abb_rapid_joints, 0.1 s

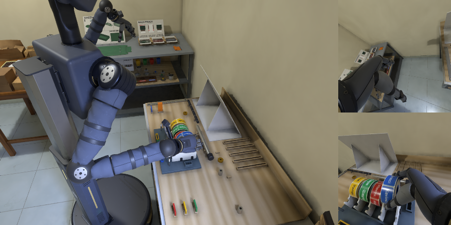R joints -49 6 40 129 68 -40 8, 291 -378 141, 47 48 -74, 78 -61 10, 85, tips 13 -2 126, 30 98 127, 2 97 129, -14 120 117, -31 110 99. L joints 52 39 -13 115 46 -115 27, 528 295 421, 0 0 -100, -100 0 0, 96, tips 15 12 123, 21 -106 124, 4 -106 125, -13 -107 122, -28 -104 102. Torso joints 788. Base. Camera -305 -808 891, 58 53 -62, 67 -75 -1
T_ROB_R: MoveAbsJ [-48.5,6.2,40.0,128.7,68.3,-40.5,8.2], vmax, fine, tool0;
T_ROB_R: g_MoveTo 84.8;
T_ROB_R: Set_thumb [13.2,-2.1,125.6];
T_ROB_R: Set_index [29.8,98.0,126.6];
T_ROB_R: Set_middle [1.5,97.4,128.6];
T_ROB_R: Set_ring [-13.7,119.7,116.8];
T_ROB_R: Set_little [-31.0,110.0,98.5];
T_ROB_L: MoveAbsJ [52.0,39.1,-12.6,114.7,45.9,-115.0,27.5], vmax, fine, tool0;
T_ROB_L: g_MoveTo 96.0;
T_ROB_L: Set_thumb [15.0,12.0,123.1];
T_ROB_L: Set_index [21.1,-105.7,124.2];
T_ROB_L: Set_middle [4.0,-106.2,125.3];
T_ROB_L: Set_ring [-12.6,-106.9,121.5];
T_ROB_L: Set_little [-28.2,-104.4,102.2];
Set_torso [788.3];
Set_base [0.0,0.0,0.0];

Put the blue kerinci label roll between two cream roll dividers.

T_ROB_R: MoveAbsJ [-48.3,6.1,39.4,127.7,68.6,-39.9,7.2], vmax, fine, tool0;
T_ROB_R: g_MoveTo 69.8;
T_ROB_R: Set_thumb [15.9,26.4,127.7];
T_ROB_R: Set_index [28.0,82.7,129.5];
T_ROB_R: Set_middle [1.7,85.6,128.9];
T_ROB_R: Set_ring [-14.3,119.6,116.8];
T_ROB_R: Set_little [-31.6,111.7,97.8];
Set_base [-0.3,0.0,0.0];
